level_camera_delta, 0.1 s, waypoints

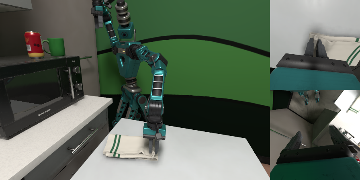R -262 -103 1164, 0 100 0, 45 0 -89, 94. L 84 473 562, 0 100 0, -99 0 15, 15. Camera 1259, 0 31 95, 100 0 0

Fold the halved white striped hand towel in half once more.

L499500500500501500513
